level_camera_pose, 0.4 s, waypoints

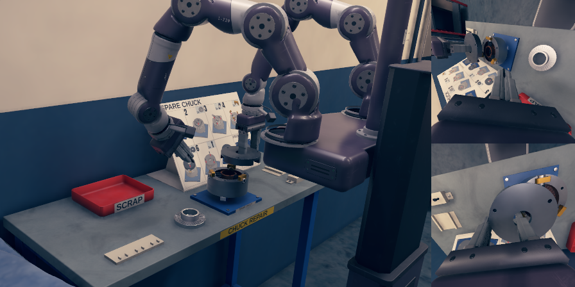R 141 468 1424, 1 100 1, -67 1 -74, 52. L -50 426 1203, 47 71 53, -47 71 -53, 4. Base. Camera 616, 2 30 95, 100 -7 0
R535617606501600501433501426052 L487606551547571553453571447004 B500500500

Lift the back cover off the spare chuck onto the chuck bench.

R554620627500600500433500426012 L488606551547571553453571447000
